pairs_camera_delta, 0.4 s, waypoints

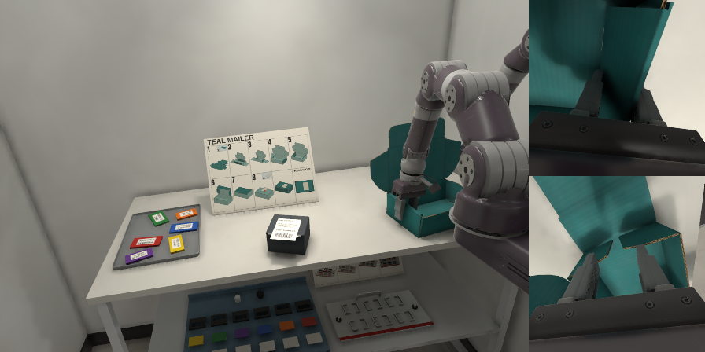R 704 17 1160, 9 91 40, 5 40 -92, 52. L 469 128 1135, 1 92 39, -96 13 -26, 37. Base. Camera 659, -9 -91 -41

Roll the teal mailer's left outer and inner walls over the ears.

R: position x=+10 y=-13 z=+0 rotation rx=+1.0 ry=+36.0 rz=+17.5 grip=-24 | L: position x=-6 y=+13 z=+3 rotation rx=-0.9 ry=-0.7 rz=+1.7 grip=-14 | base forward=+0 left=+0 turn_left=+0.0
